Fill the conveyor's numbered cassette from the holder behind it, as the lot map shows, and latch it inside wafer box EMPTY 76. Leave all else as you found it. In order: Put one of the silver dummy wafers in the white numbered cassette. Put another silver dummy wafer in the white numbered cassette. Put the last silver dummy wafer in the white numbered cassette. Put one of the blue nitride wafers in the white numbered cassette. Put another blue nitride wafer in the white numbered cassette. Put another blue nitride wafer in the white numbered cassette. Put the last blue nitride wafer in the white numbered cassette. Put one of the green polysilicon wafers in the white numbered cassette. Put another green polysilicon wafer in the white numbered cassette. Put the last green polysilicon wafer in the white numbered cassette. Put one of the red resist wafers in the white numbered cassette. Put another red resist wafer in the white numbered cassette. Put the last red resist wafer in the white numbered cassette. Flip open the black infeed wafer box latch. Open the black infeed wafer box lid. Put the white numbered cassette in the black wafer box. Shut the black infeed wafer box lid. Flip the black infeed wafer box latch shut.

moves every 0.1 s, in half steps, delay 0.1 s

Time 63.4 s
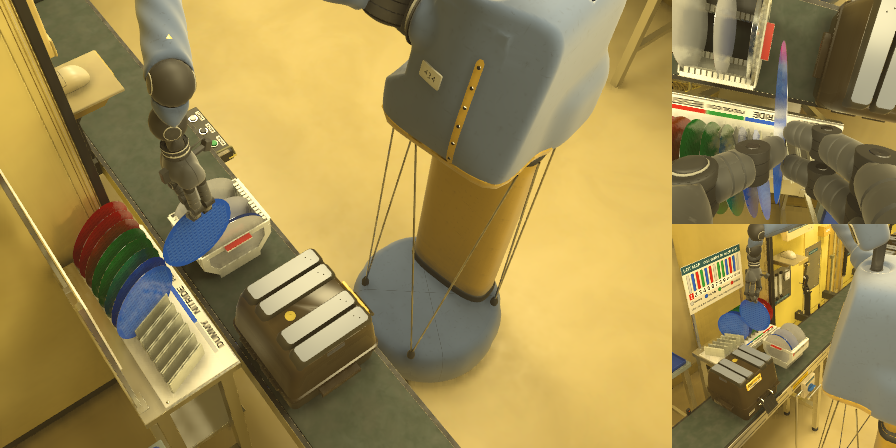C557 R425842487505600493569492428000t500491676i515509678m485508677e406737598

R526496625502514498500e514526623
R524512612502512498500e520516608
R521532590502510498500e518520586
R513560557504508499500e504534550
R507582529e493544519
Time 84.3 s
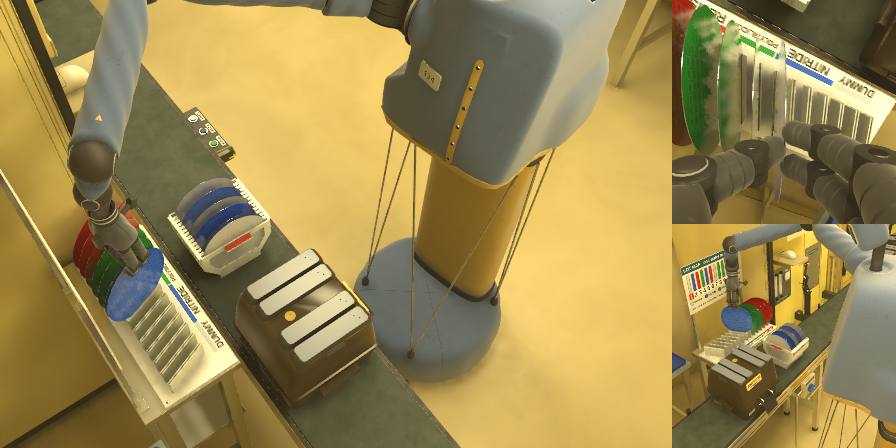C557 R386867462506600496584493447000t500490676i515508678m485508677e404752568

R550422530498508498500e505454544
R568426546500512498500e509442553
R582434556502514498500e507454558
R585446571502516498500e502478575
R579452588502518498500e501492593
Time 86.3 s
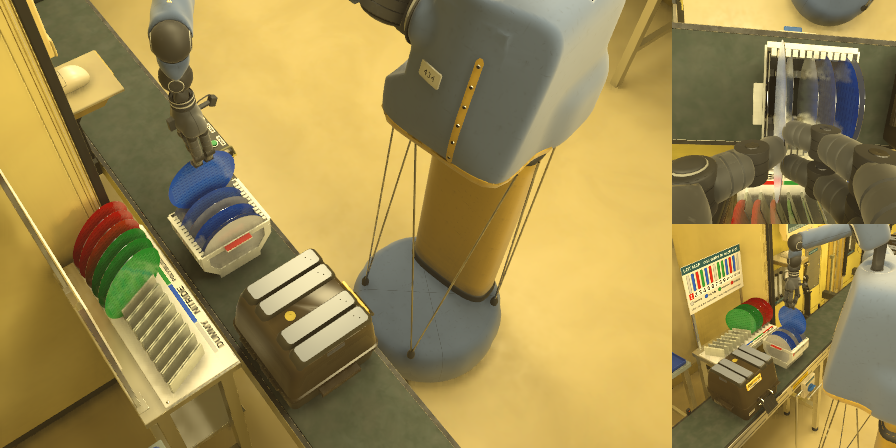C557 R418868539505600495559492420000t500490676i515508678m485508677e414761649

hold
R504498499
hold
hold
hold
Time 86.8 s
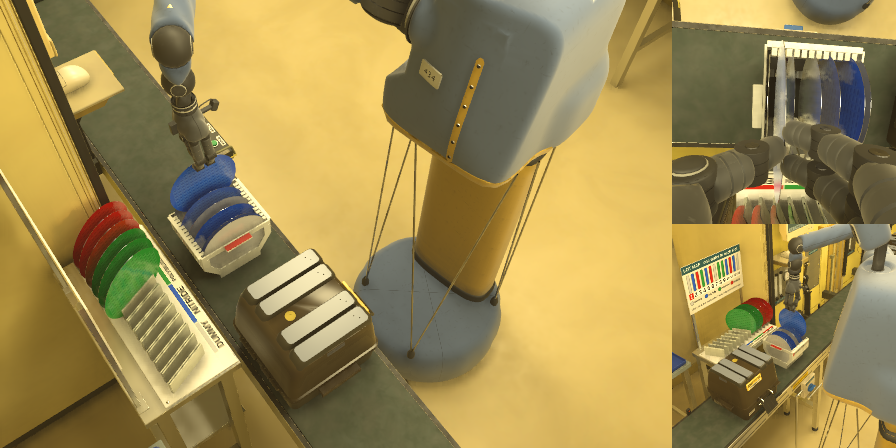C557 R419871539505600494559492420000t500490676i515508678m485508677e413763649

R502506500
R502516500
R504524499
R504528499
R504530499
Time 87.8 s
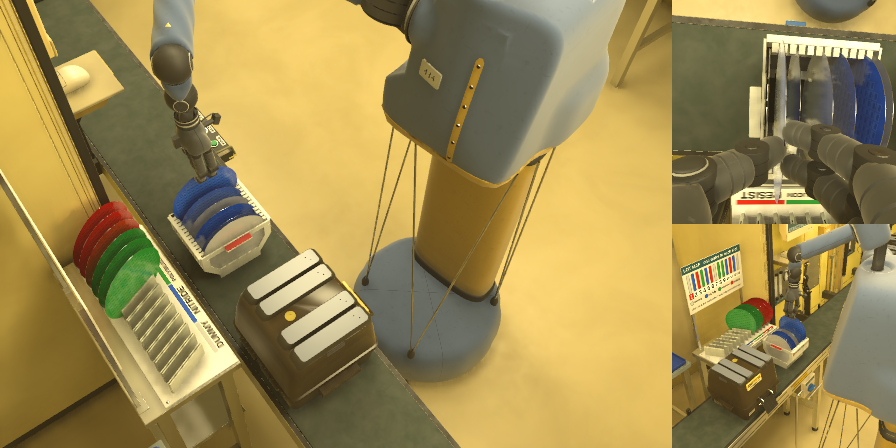C557 R419884539505600494559492420000t500490676i515508678m485508677e412767647

hold
R504512499e500502500
R504526499e498504500
R502534500
R502536502
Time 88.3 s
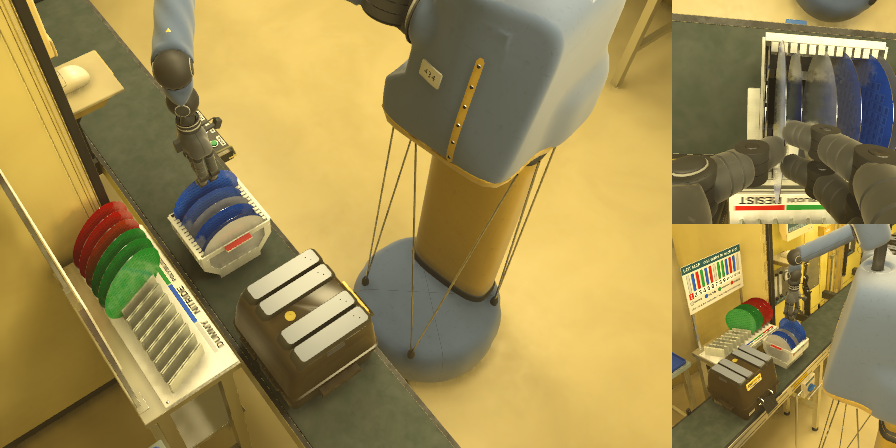C557 R419888539505600494559492420000t500490676i515508678m485508677e411767646

R502530502500502500500e499528508
R502520502e501528508
R504510501
R504500499498500502500
hold
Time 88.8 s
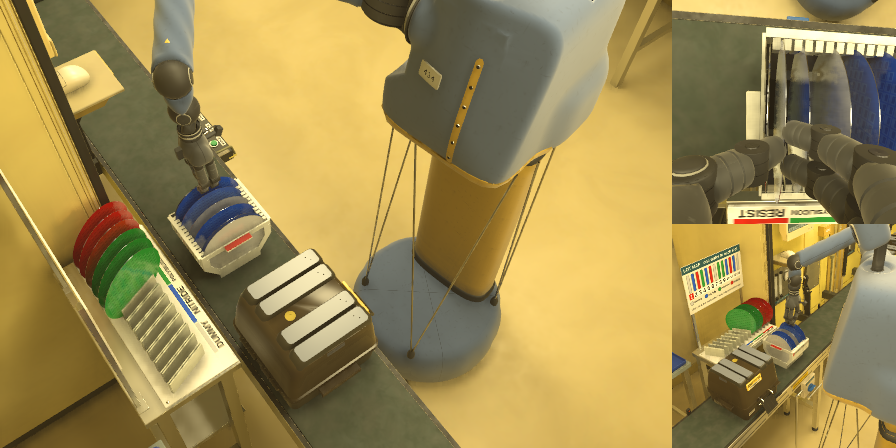C557 R419895539505600494558492419000t500490676i515508678m485508677e411771645

hold
Rt500512494i500491496m500491496
Rt500504498i500497499m500497499
Rt500499500i500501500m500501500
Rt500498500i500502500m500502500
Rt500497500i500503500m500503500
Rt500497500i500503500m500503500
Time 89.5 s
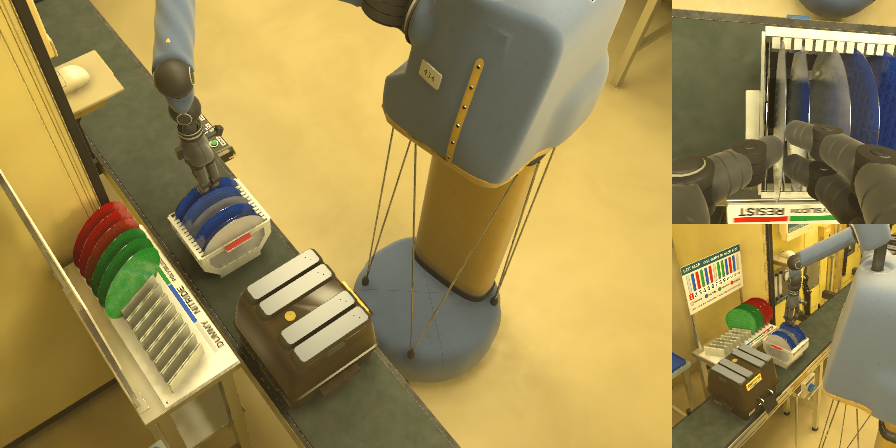C557 R419895539505600494558492419000t500488676i515510678m485510678e411772645

Ri500504500m500504500
Rt500498500
hold
Rt500499500
Ri500501500m500501500
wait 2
R504474499t500499500
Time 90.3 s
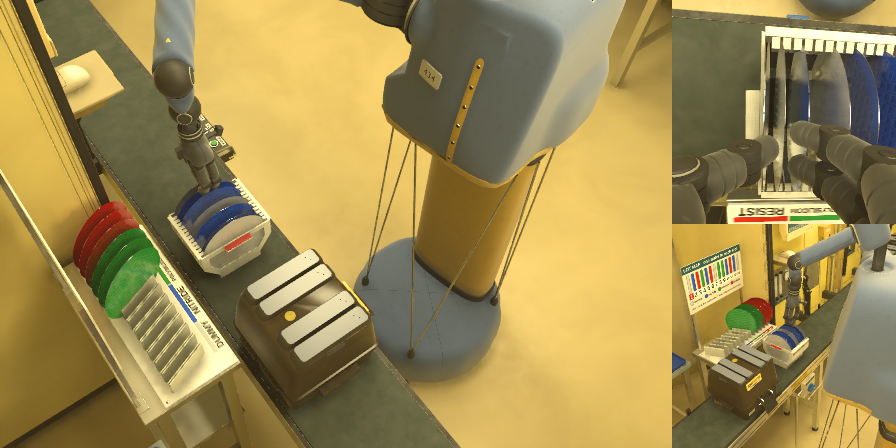C557 R419895539505600494558492419008t500484676i515515678m485515678e411772645

R501450496
R492426477500496500500
R478416455502494500500
R461418421502490500500e477456431
R449428397502488500500e472446399
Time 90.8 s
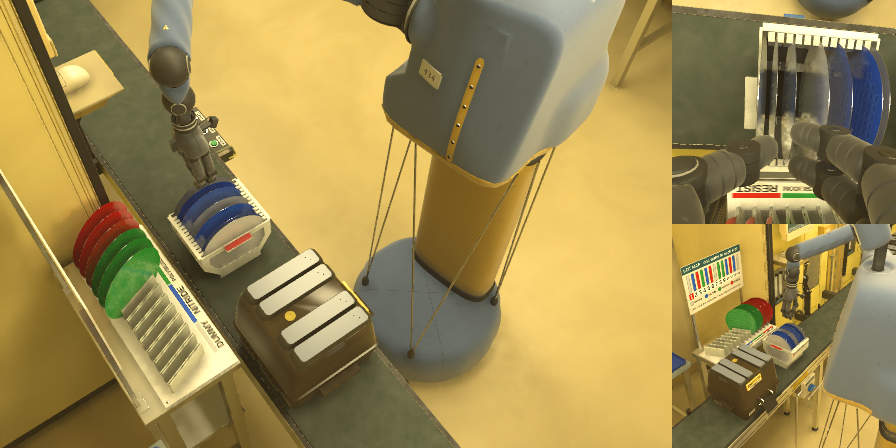C557 R416881534505600493560492421009t500483676i515515678m485515678e410767643

R443438384502486502500e472448387
R442448382500484502500e477458382
R440462380500482502500e480466380
R438474378501480504500e485472371
R437488376501478504500e490480364
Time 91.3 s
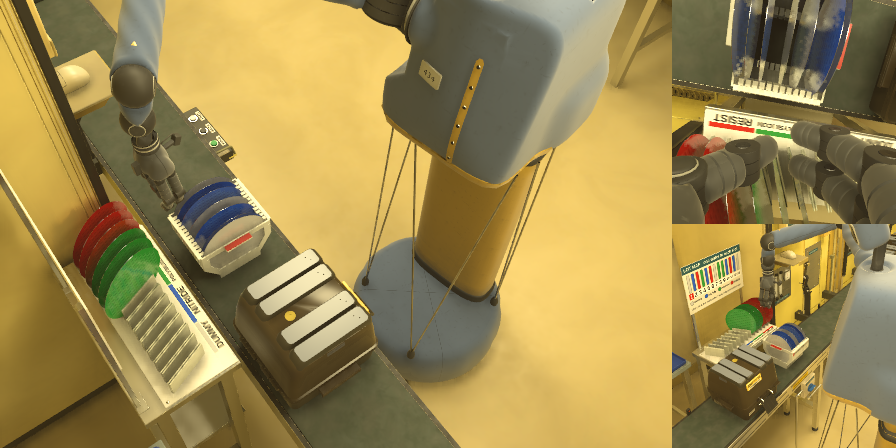C557 R400866504506600496570493429009t500483676i515515678m485515678e404754613

R439498376499478504500e495492367
R443504386499478504500e500500374
R452508402499480504500e504506388
R467524436499488504500e504516422
R485542468499494504500e499528458
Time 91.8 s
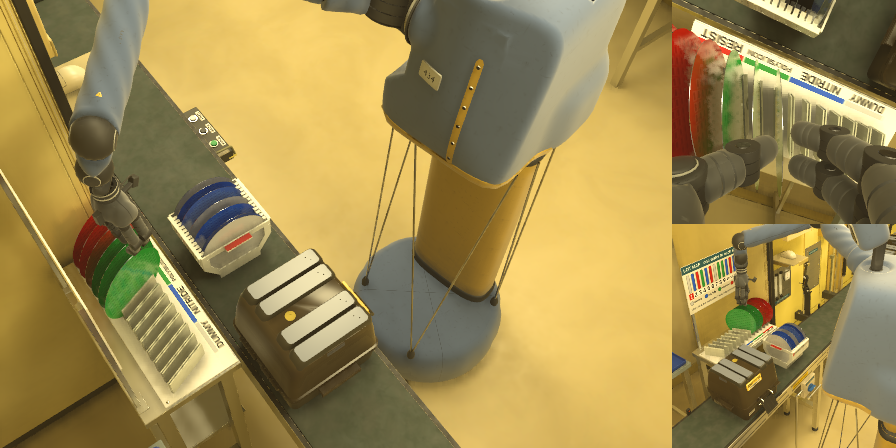C557 R384866473506600498583494445009t500483676i515515678m485515678e403751578

R494544491e496530478
R500534500e496524490
R503526504e497520494
R504520501
R504510499
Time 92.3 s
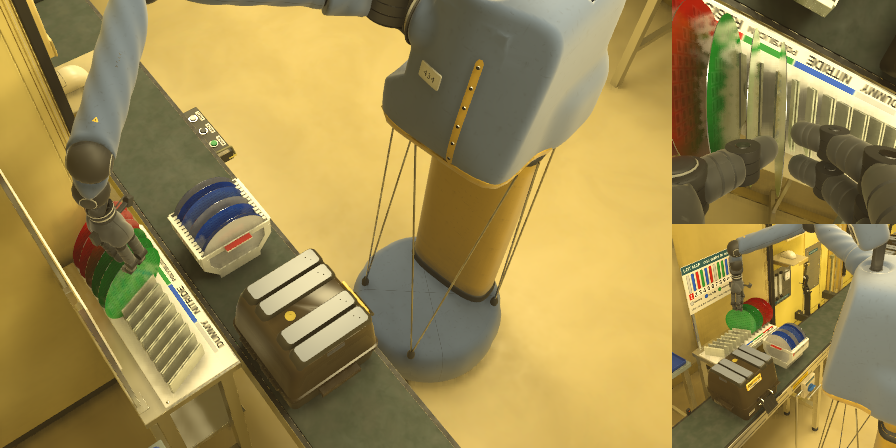C557 R381877469505600498585495447009t500483676i515515678m485515678e403755572

R502500502500500500500
R502496502
hold
Rt500503500i500496500m500496500
Rt500504500
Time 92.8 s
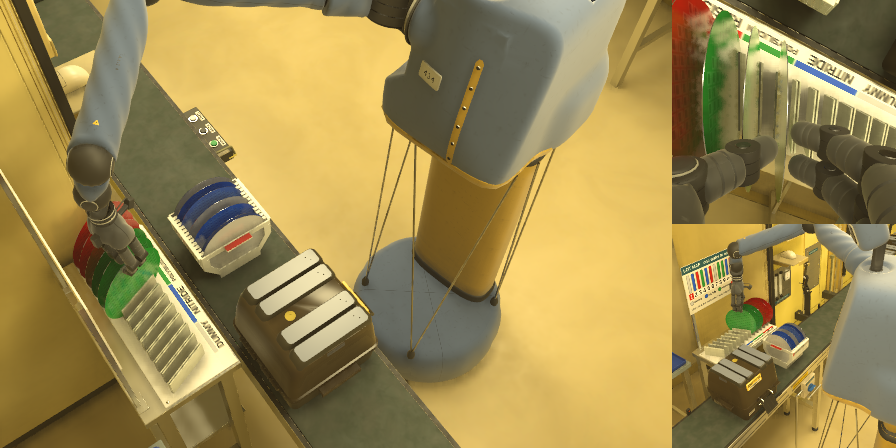C557 R381878469505600497585495447009t500484676i515515678m485515678e402756572

Ri500495500m500496500
Rt500504500i500495500m500495500
Rt500504500i500495500
Ri500497500m500496500
Rt500504498i500496498m500497498
Rt500511495i500491496m500492496
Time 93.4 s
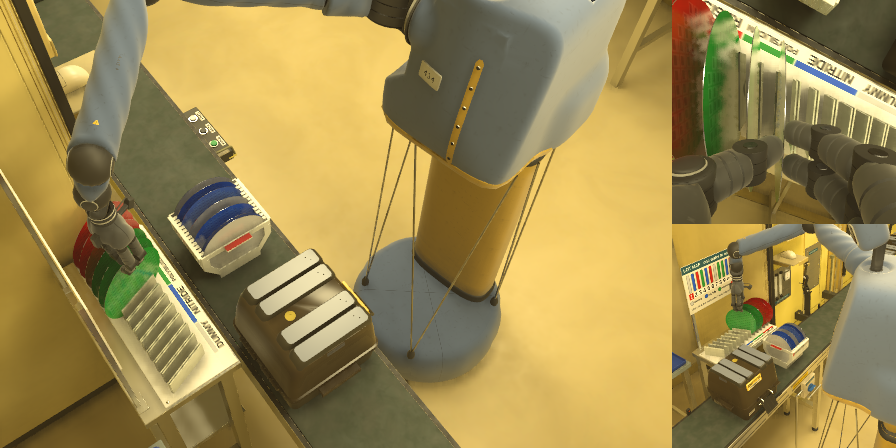C557 R381878469504600497585495447000t500488677i515509679m485509678e402756572

Rt500516492i500487494m500488494
Ri500488494
R504494499t500516492i500487494m500487494
R504480499
R504464501498500498500m500488495
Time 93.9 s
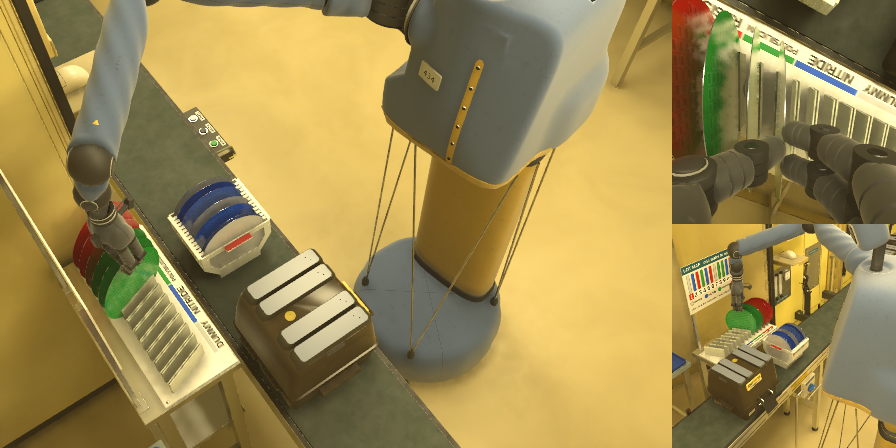C557 R381878469505600497585495447000t500490676i515507678m485508677e402756572

R504456501
R502458502500500498500
R504474499
hold
hold
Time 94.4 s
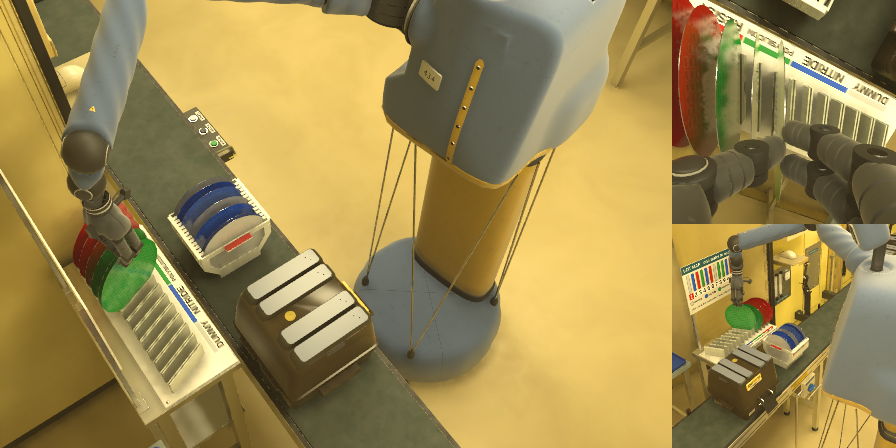C557 R381870469506600496585493447000t500490676i515507678m485508677e403753574

R502496500
hold
hold
R504476501
R509456505498500498500
R527434514498504498500e503474528
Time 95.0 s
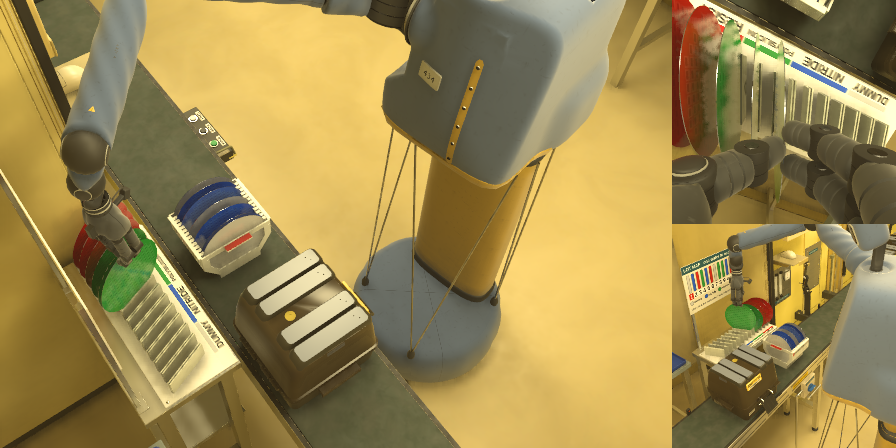C557 R381868469506600497585493447000t500490676i515507678m485508677e403752574

R548424531500508498500e504464540
R572422547500512500500
R593432560500516498500
R601444571502518498500
R600454579502518498500e505492580
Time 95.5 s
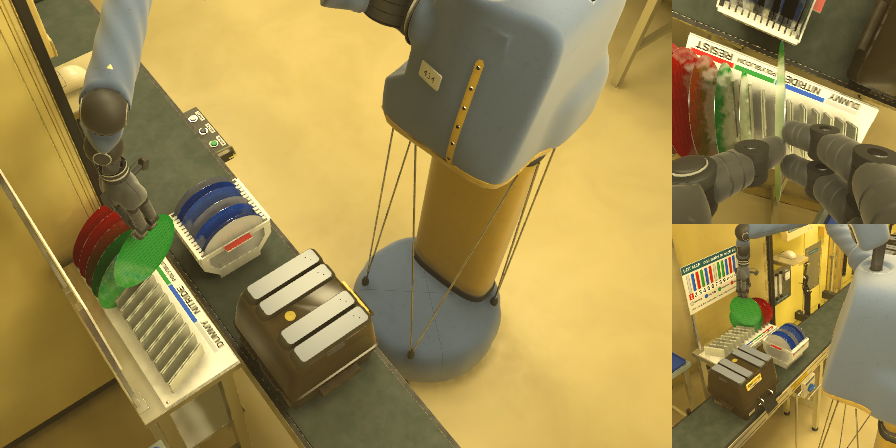C557 R395851478506600494580492440000t500490676i515507678m485508677e404745590

R597466586502520498500e508494586
R594474594502520498500e508506590
R591482599504520497500e509514592
R587492599503518495500e512514589
R577510589501516496500e517502582
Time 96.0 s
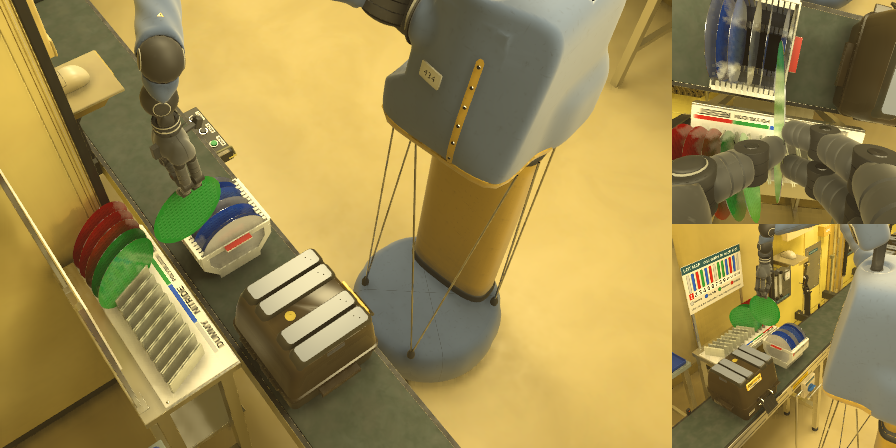C557 R420842502504600493567493427000t500490676i515507678m485508677e406744614

R564530573502514498500e518488564
R544558548502510498500e510500535
R524580524e498526511
R509592509e489544496
R505590503
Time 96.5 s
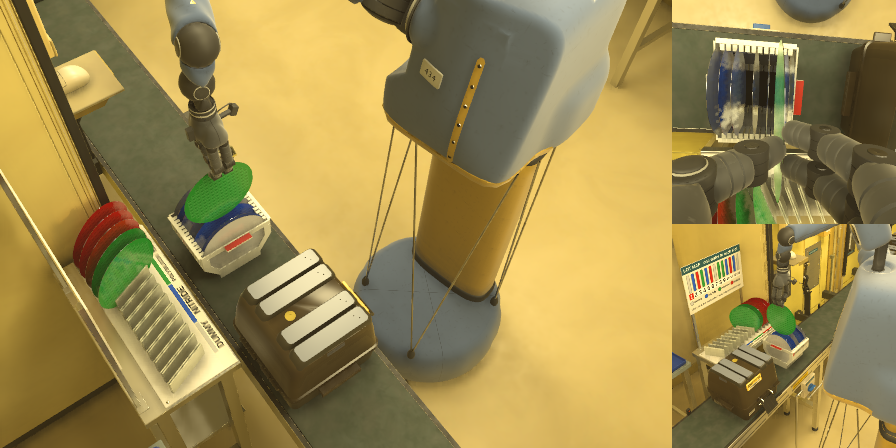C557 R434854518504600493559492420000t500490676i515507678m485508678e409744626

R505572503
R505548503e493540505
R504522501
hold
hold
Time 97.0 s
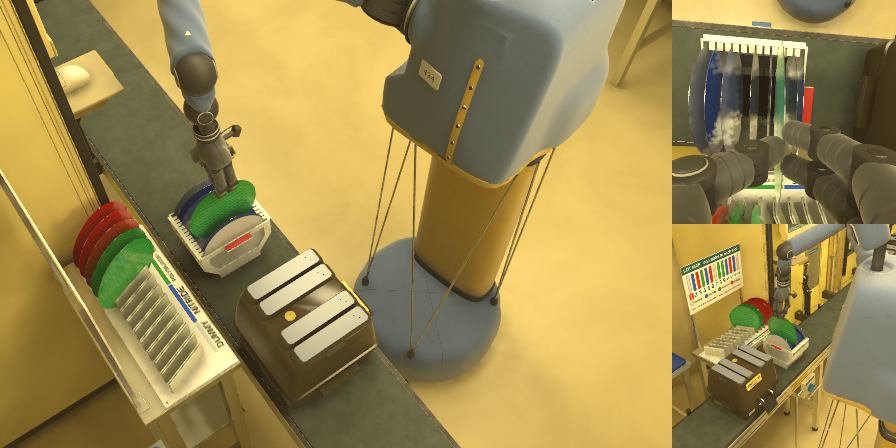C557 R434871519505600494559492420000t500490676i515507678m485508678e406754624

R504496499
hold
R504502501500502500500
R504510501
R502520500500502500500
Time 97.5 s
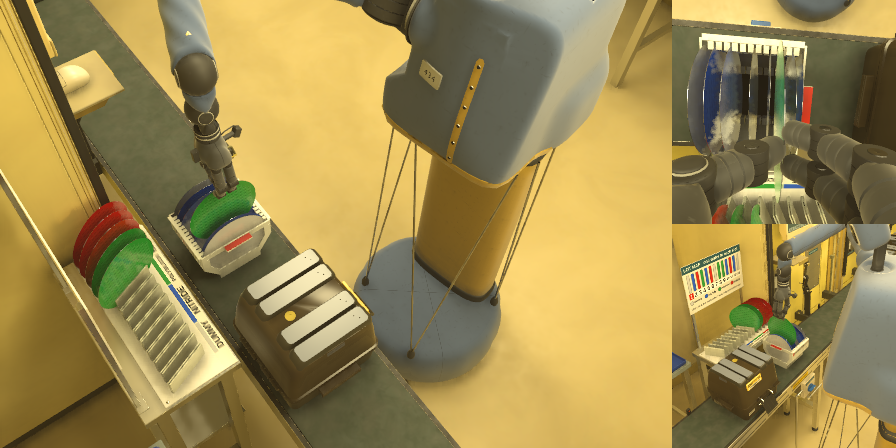C557 R434872519505600494559492420000t500490676i515507678m485508678e406754624

R502528500500502500500
R502530502500502500500
R502530502
R504528499
R504528499
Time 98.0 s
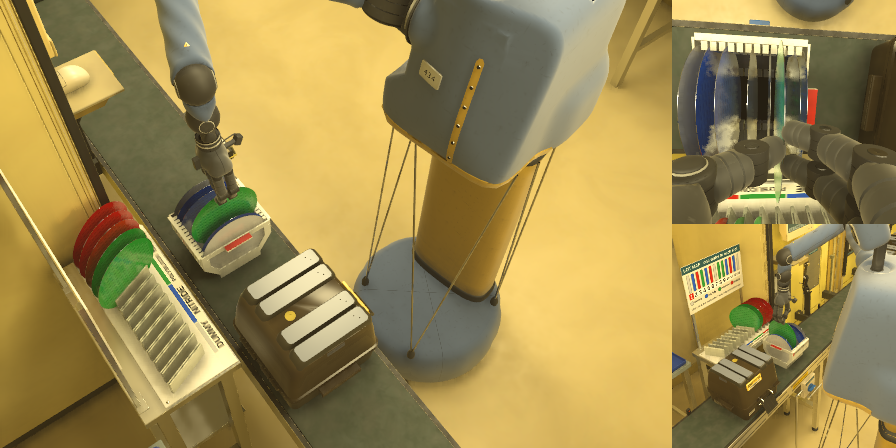C557 R434879519505600494558492419000t500490676i515507678m485508678e405758623

R504520501
R502508502
hold
R504496499
hold
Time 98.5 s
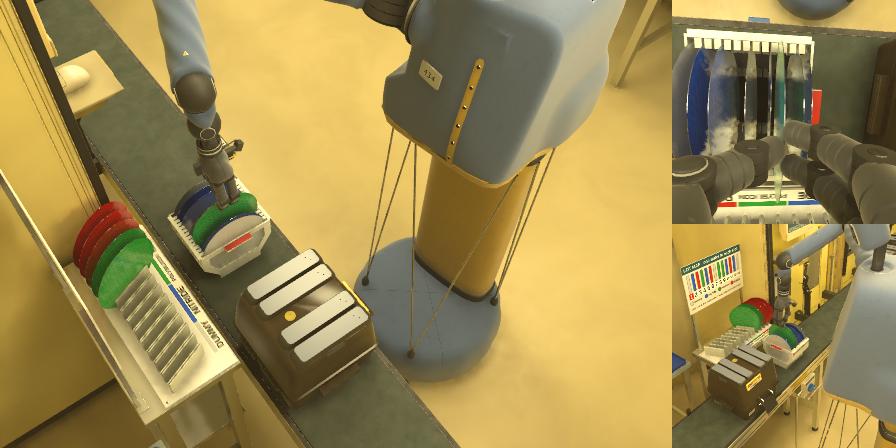C557 R434884519505600494558492419000t500490676i515507678m485508678e404760622

R504504499e500500502
R502518500
R502530500
R504536499e495542505
R504534499e496546503
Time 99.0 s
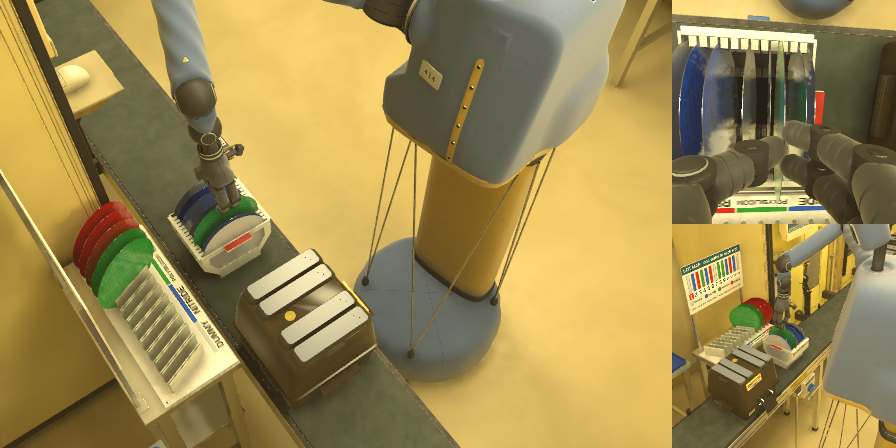C557 R434889519505600494558492419000t500490676i515507678m485508678e404761620

R502526502
R502514500
hold
hold
hold
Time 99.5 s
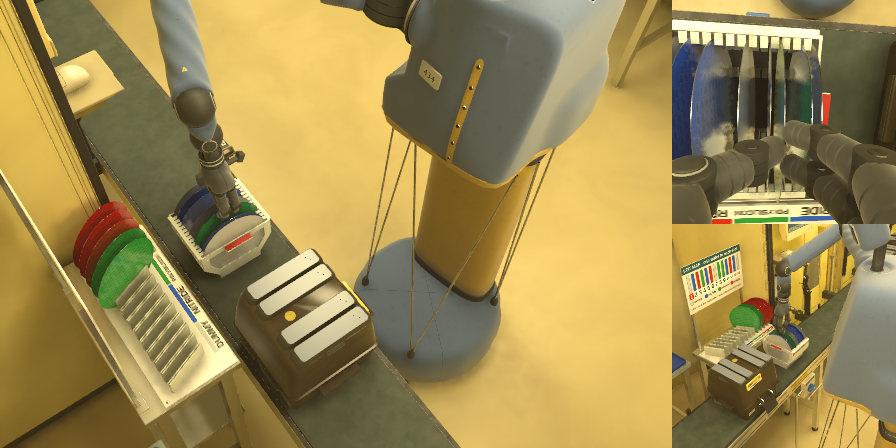C557 R434895519505600494558492419000t500490676i515507678m485508678e403767620

R504498501t500508496i500493497m500494497
Rt500499500i500499500m500499500
Rt500499500i500502500m500501500
R502496500t500498500i500503500m500503500
Rt500497500i500504500m500504500
hold
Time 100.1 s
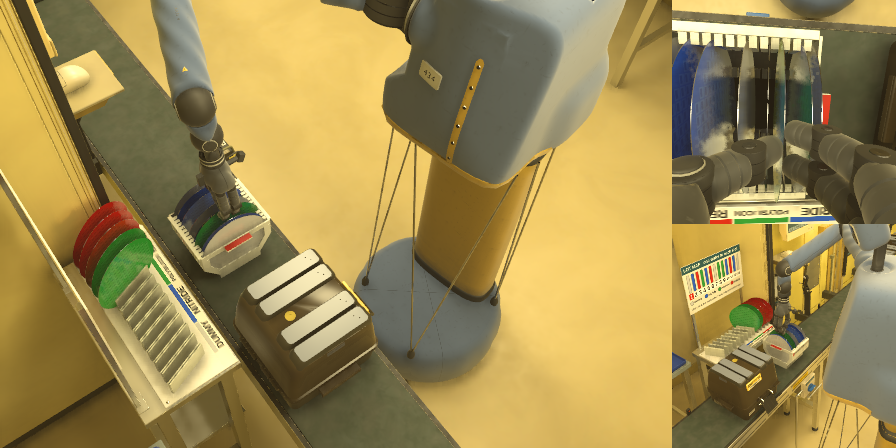C557 R434895519505600494558492419000t500488676i515510678m485510678e403768620

Ri500504500m500503500
Rt500498500m500503500
hold
hold
Ri500501500
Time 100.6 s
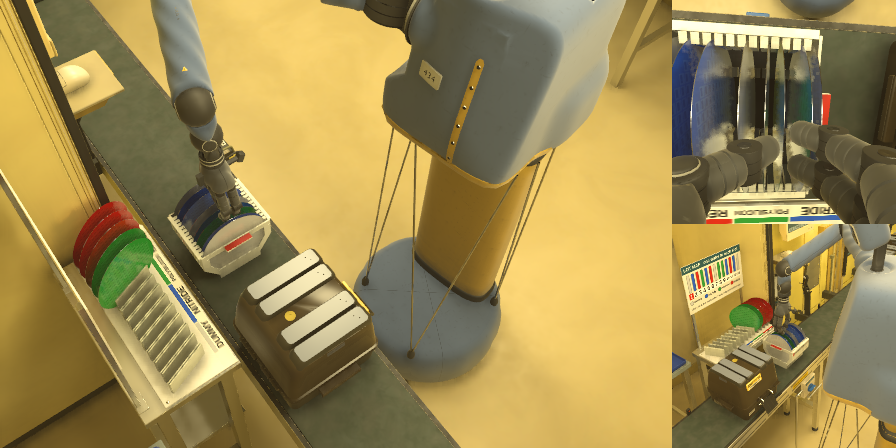C557 R434895519505600494558492419007t500485676i515514678m485515678e403767620

hold
Rt500499501
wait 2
R502474500
R499446496t500498501
R481422481500498500500t500499500
R455408463500492500500e504458489
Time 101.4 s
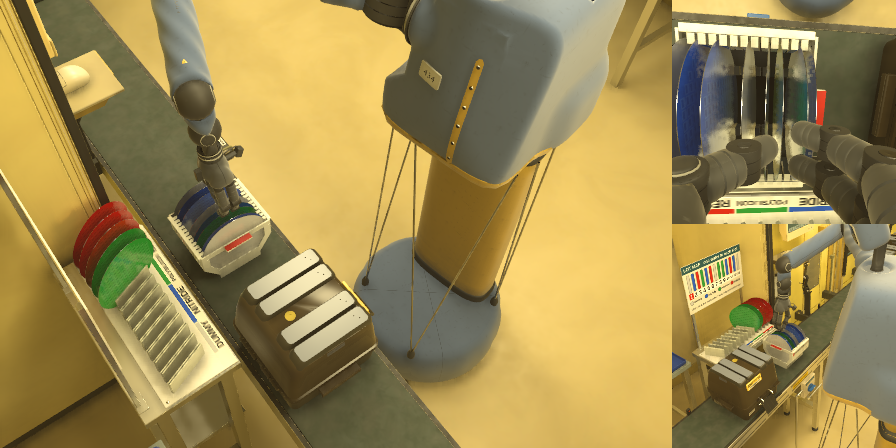C557 R433887518505600493558491419009t500483677i515515678m485515678e404766621

R428412443502488502500e499454468
R407422426502484502500e497456444
R395438416502482502500e495462430
R389450413502480502500e495466418
R386470411501476504500e495476406
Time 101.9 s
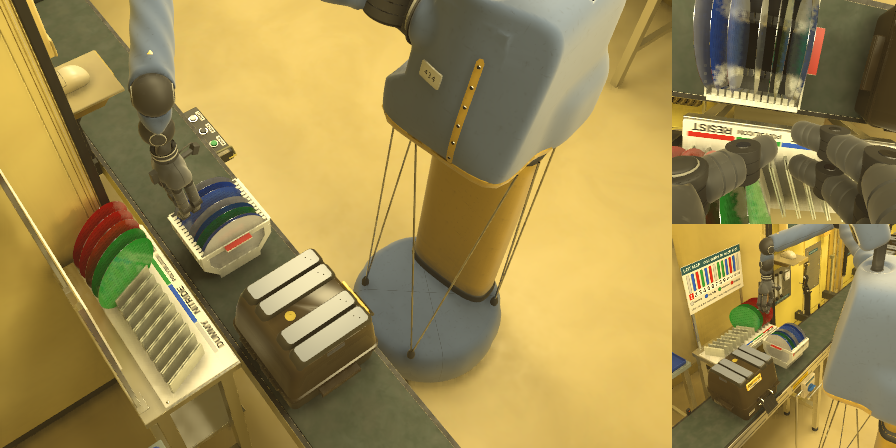C557 R409868500506600495568492427009t500483677i515515678m485515678e403754611

R386488411501474506500e496486399
R391500416501474506500e497496397
R401508425501476504500e500504401
R428524445499482504500e501510419
R460540468499490504500e498524452
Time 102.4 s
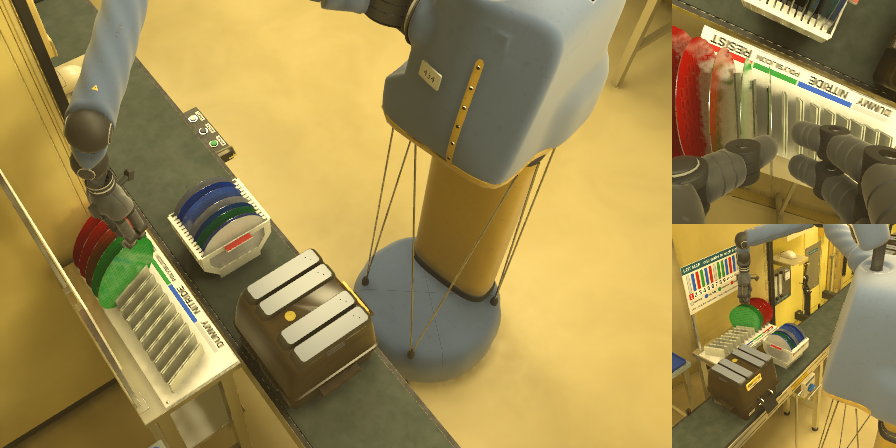C557 R380867478507600497583493444009t500483677i515515678m485515678e403750584

R486544490499496504500e496528474
R500538500
R502530502
R502522502
R504510499
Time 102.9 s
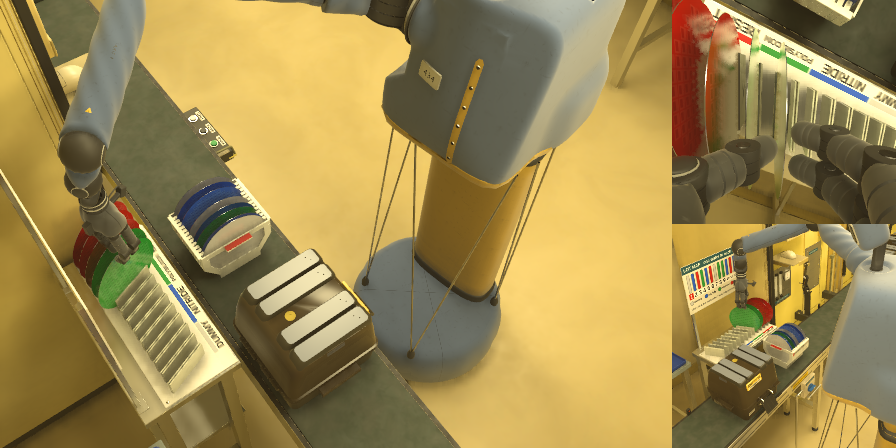C557 R376877476505600497585494447009t500483677i515515678m485515678e402754577

hold
hold
hold
Rt500505500i500495500m500495500
hold
Rt500505500i500495500m500495500
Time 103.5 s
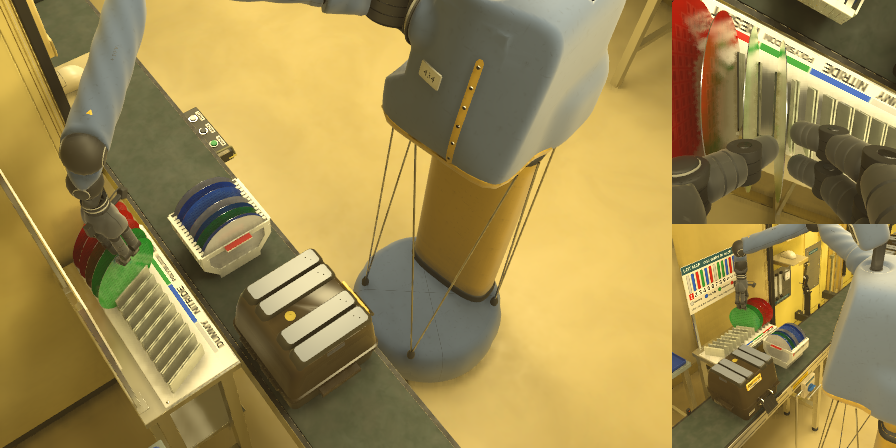C557 R376878476505600497585494447005t500485677i515513678m485513678e402755577

Rt500505500i500495500m500495500
Rt500503499i500498499m500498499
Rt500509496i500494497m500494497
R502488502t500514493i500489495m500489495
R502472502t500516491i500488494m500488494
R504460499500500498500t500516492i500487494m500487494
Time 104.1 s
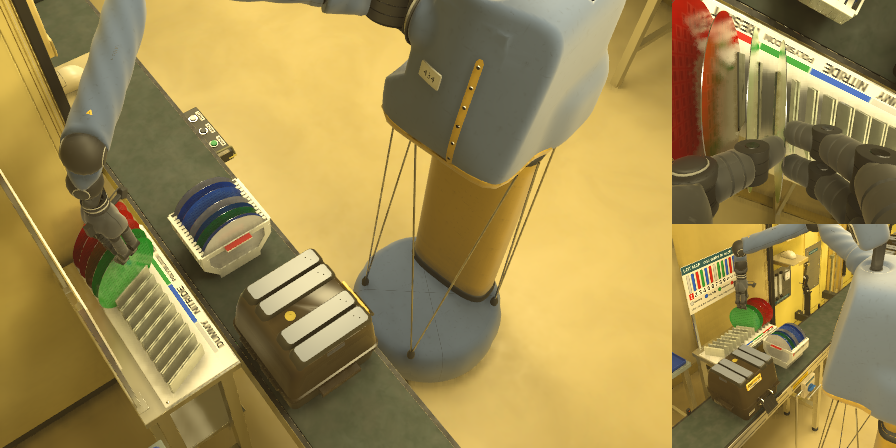C557 R376878476505600497585494447000t500490676i515509678m485509678e402755578

R504456499
R504464501500500498500i500488495m500488495
hold
R502494500
hold
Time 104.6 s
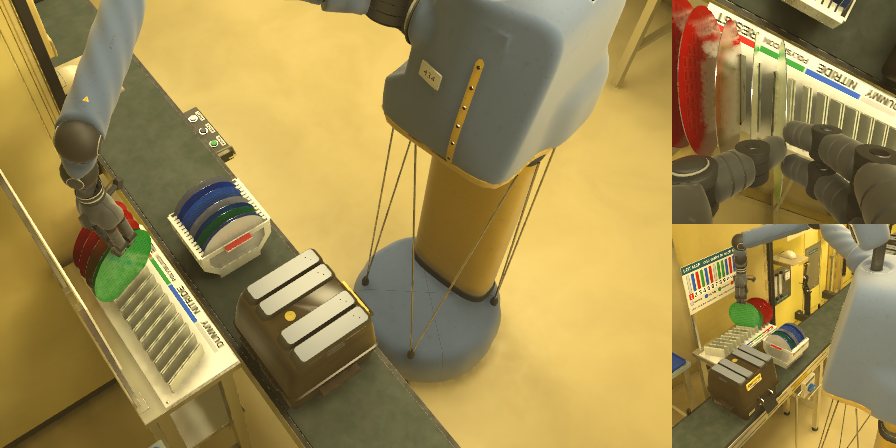C557 R377870476506600496584493447000t500491676i515508677m485509677e403752579

hold
R507478503
R511454506498500500500
R527432516498504498500e504472528
R549422528500508498500
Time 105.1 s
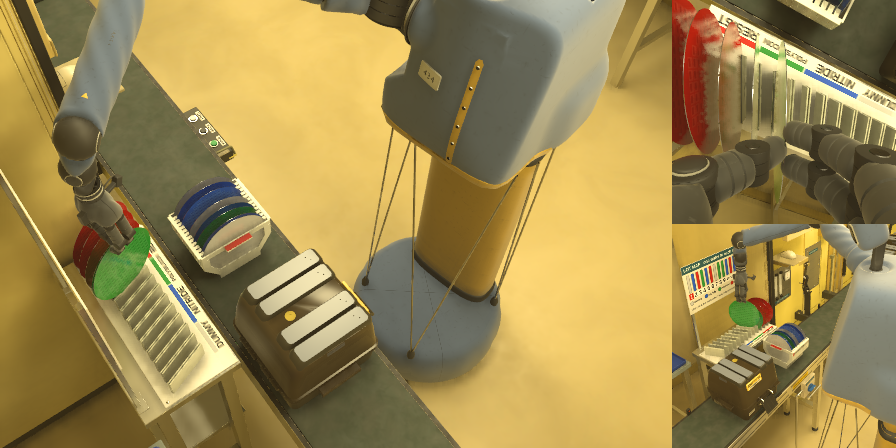C557 R377866476506600496584493447000t500491676i515508677m485509677e403750581

R574424547500512498500
R593432562500516498500
R597444575502518498500e508486586
R596452582502520498500e510490589
R592464592502520498500e512504597
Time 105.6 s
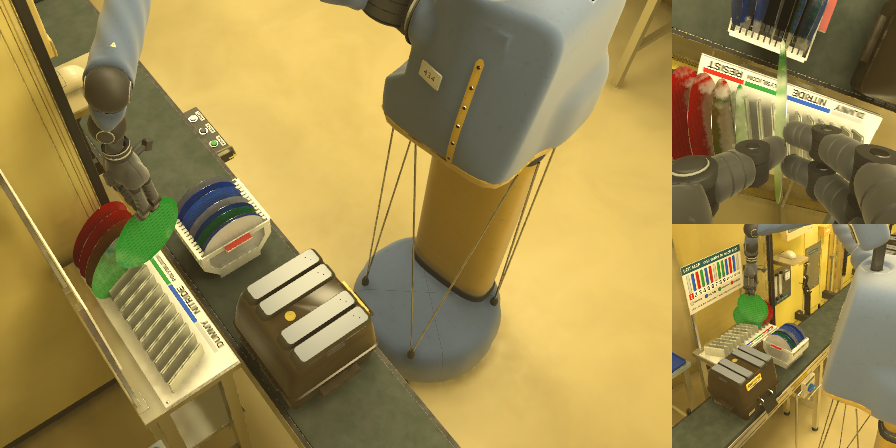C557 R396848490506600494577492437000t500491676i515508677m485509677e405743601

R587476601502520498500e513516603
R582484606502518498500e515526607
R576490607501518496500e521526604
R569508598503516495500e523518592
R558528580504514497500e520518574
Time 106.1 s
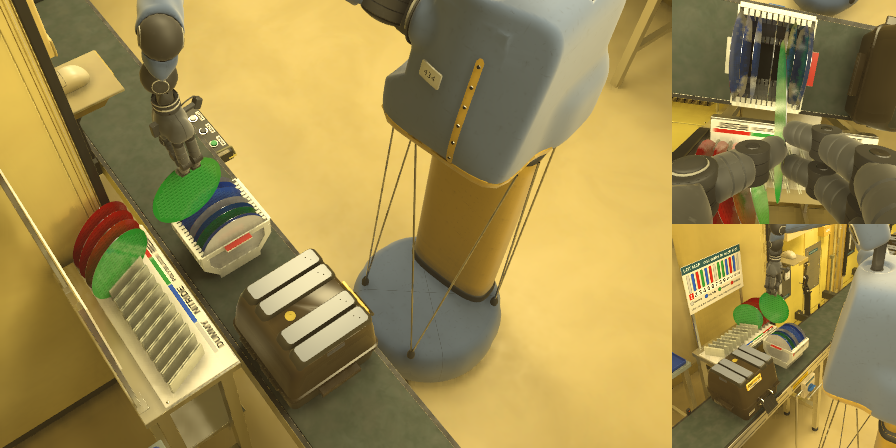C557 R417842516504600493565492424000t500491676i515508677m485509677e409746630

R541558550504510497500e507532545
R523582527e498540523
R510594511502502498500e493540507
R505590503e492538501
R505570503
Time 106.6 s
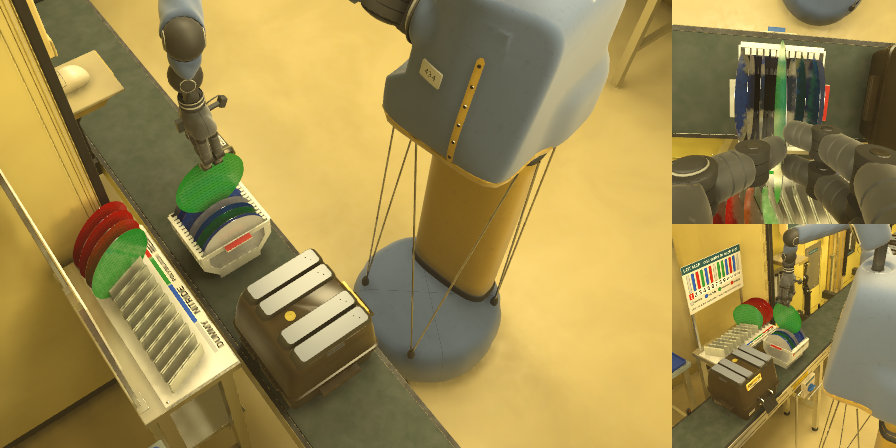C557 R426859529505600494559492420000t500491676i515508677m485509677e411753639

R504548501
R504524501e498526511
hold
hold
hold
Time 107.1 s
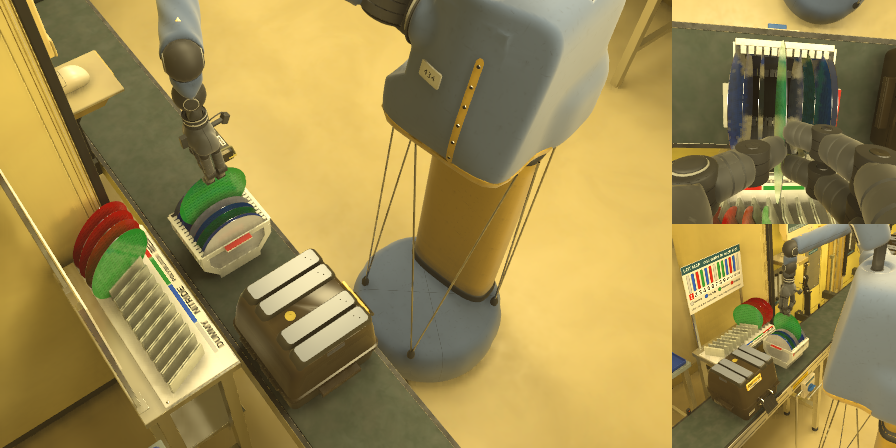C557 R426871529505600494559492419000t500491676i515508677m485509677e409759638

hold
hold
hold
R502496498
hold
hold
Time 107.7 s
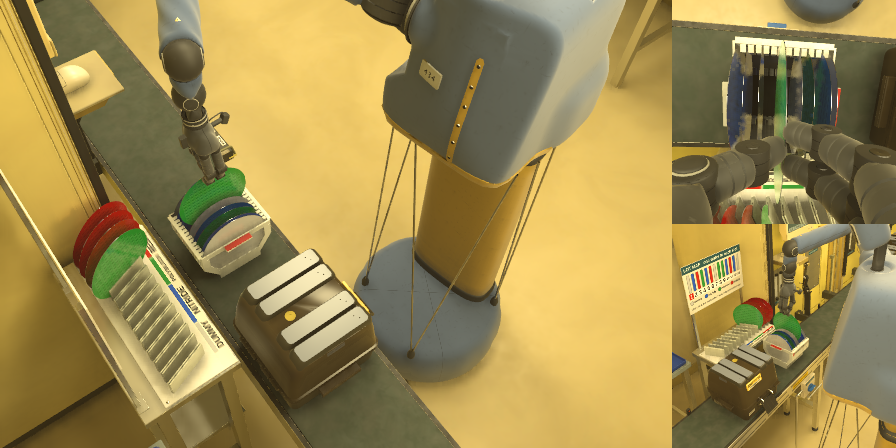C557 R426871529505600494559492419000t500491676i515508677m485509677e409759637

hold
R504506501
R504516501
R504526501
R502530502
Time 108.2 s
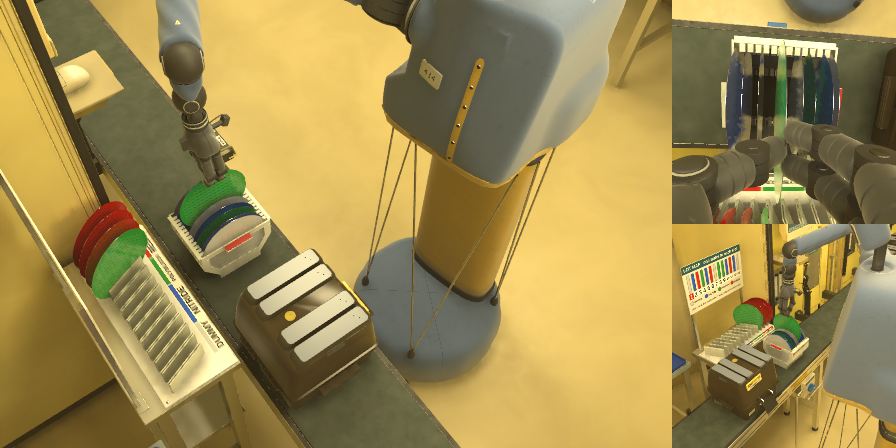C557 R426874529505600494559492419000t500491676i515508677m485509677e409760637

R502530502
R504528499
R504528499
R504524499
R504514501
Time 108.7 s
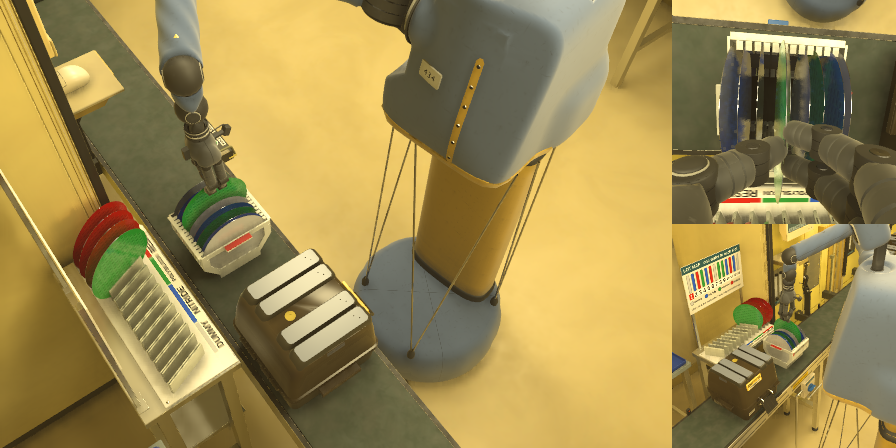C557 R426883529505600494559492419000t500491676i515508677m485509677e408763635

hold
hold
hold
R502512498e499502496
R502528498e497506494
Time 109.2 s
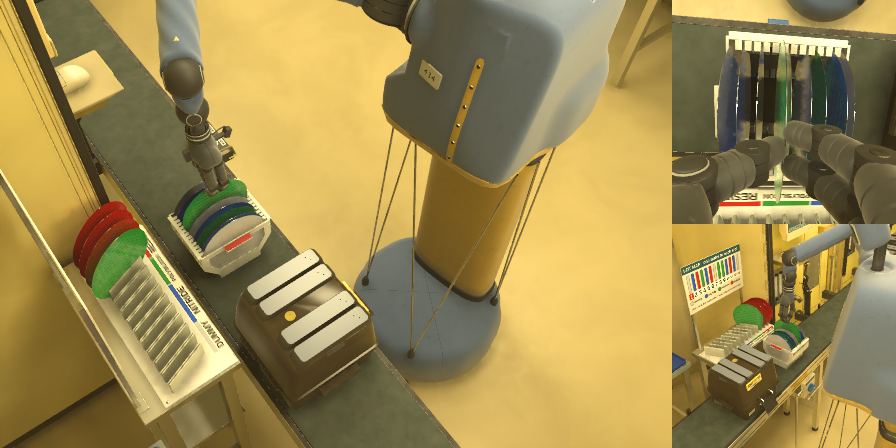C557 R426884529505600494559492419000t500491676i515508677m485509677e408764635

R502536500e497516494
R502536500e498530498
R504530501e499534504
R504520501e500526510
R502510502e501516508
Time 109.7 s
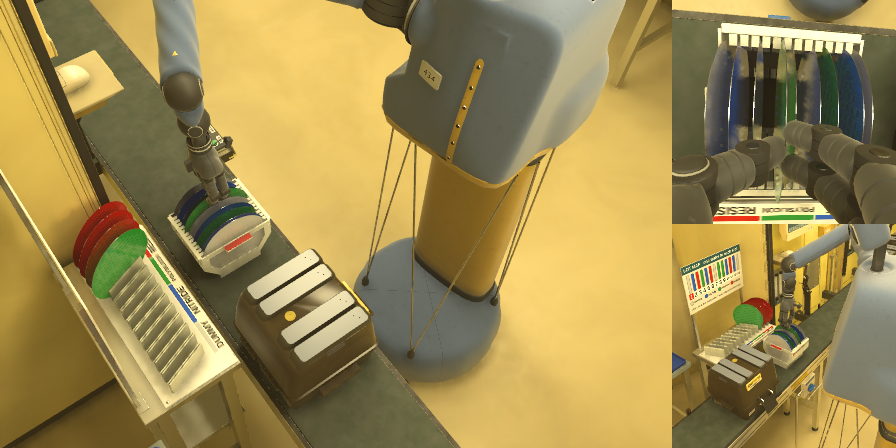C557 R426894529505600494559492420000t500491676i515508677m485509677e406768633

Re501506508
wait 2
Rt500511495i500490496m500490496
Rt500504499i500497499m500497499
R504496499t500499500i500501500m500501500
Rt500498500i500502500m500502500
